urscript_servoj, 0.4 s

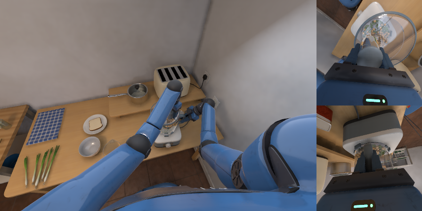R joints 29 21 69 38 -101 -106, 525 -311 186, 12 63 -77, -98 18 -1, 19. L joints -45 46 61 0 -107 -14, 509 -207 332, 0 0 -100, 85 52 0, 53. Torso joints 841. Base. Camera 104 -19 979, 59 -15 -79, -25 -97 0
servoj([0.5137, 0.3618, 1.1979, 0.6685, -1.7700, -1.8444]) # right
rq_move(204) # right
servoj([-0.7785, 0.8003, 1.0652, -0.0003, -1.8625, -0.2472]) # left
rq_move(112) # left
set_torso([0.841])
set_base([0.000, 0.000, 0.0000])

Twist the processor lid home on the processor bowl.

servoj([0.5145, 0.3600, 1.2014, 0.6690, -1.7719, -1.8445]) # right
rq_move(254) # right
servoj([-0.7855, 0.8040, 1.0587, -0.0004, -1.8614, -0.2919]) # left
rq_move(138) # left
